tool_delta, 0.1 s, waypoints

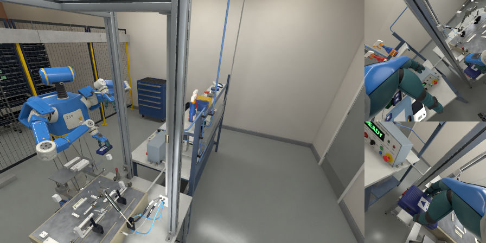R -592 840 1122, 0 100 0, 94 0 -33, 58, tips 15 11 125, 21 84 125, 4 85 125. L -569 577 1312, 0 100 0, -91 0 40, 96, tips 15 12 123, 21 -106 124, 4 -106 125. Base. Camera 1930, 2 45 89, 100 -5 0

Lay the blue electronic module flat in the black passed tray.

R501500499499500500485t503536491i499475496m500486497 L499500500500500500500 B482633509
